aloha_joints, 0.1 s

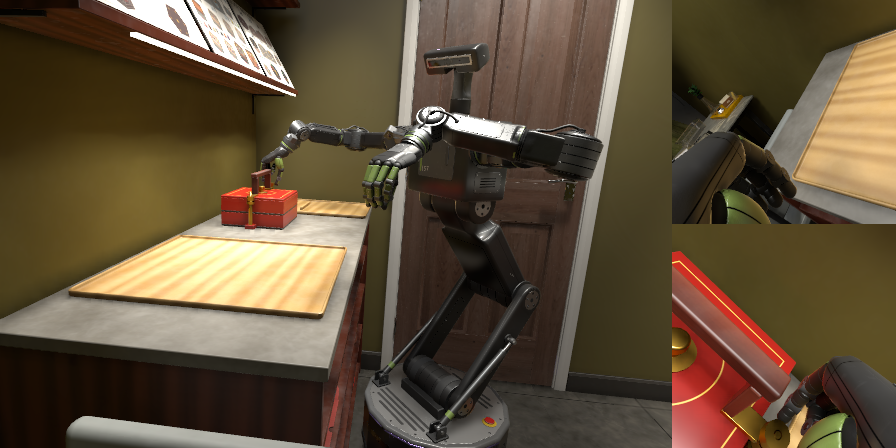R joints 60 86 -55 103 64 -68 45, 464 -507 991, 0 0 -100, 90 -43 0, 14, tips 17 27 124, 15 68 125, 7 45 69, -10 41 63, -21 41 56. L joints 87 67 -76 123 50 -82 69, 502 293 1048, 20 5 -98, -95 -23 -21, 24, tips 15 -27 124, 21 -66 125, 4 -67 126, -12 -66 122, -27 -69 109. Torso joints 408. Base. Camera 1006 1049 1196, -46 -86 -22, -89 46 4
[1.524, 1.170, -1.328, 2.144, 0.866, -1.425, 1.199, 0.25, 0.015, -0.027, 0.124, 0.021, -0.066, 0.125, 0.004, -0.067, 0.126, -0.012, -0.066, 0.122, -0.027, -0.069, 0.109, 1.053, 1.509, -0.960, 1.794, 1.121, -1.192, 0.786, 0.15, 0.017, 0.027, 0.124, 0.015, 0.068, 0.125, 0.007, 0.045, 0.069, -0.010, 0.041, 0.063, -0.021, 0.041, 0.056, 0.408, 0.000, 0.000, 0.000]

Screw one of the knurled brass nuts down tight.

[1.524, 1.170, -1.328, 2.144, 0.866, -1.425, 1.199, 0.26, 0.015, -0.027, 0.124, 0.021, -0.066, 0.125, 0.004, -0.066, 0.126, -0.012, -0.067, 0.122, -0.027, -0.069, 0.109, 1.054, 1.509, -0.960, 1.793, 1.120, -1.193, 0.787, 0.16, 0.007, 0.027, 0.124, 0.024, 0.068, 0.125, 0.007, 0.045, 0.069, -0.010, 0.041, 0.063, -0.021, 0.041, 0.056, 0.408, 0.000, 0.000, 0.000]
